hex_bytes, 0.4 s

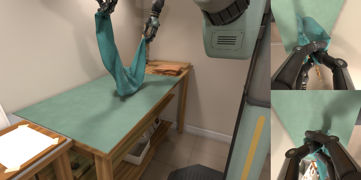R 81 90 1161, -28 96 -7, 82 21 -53, 0, tips 0 0 140, 23 -14 139, 0 14 151, -23 -13 140. L -123 -65 758, -14 89 44, -88 -32 36, 0, tips 0 1 139, 23 14 139, 0 -15 150, -23 10 140. Base. Camera 1207, 0 36 93, 100 1 0

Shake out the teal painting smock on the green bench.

82A7374518FC70F850FFF8008008008008008008008008008008008008EC8B46DD7957987DBFFF800800800800800800800800800800800800800800800
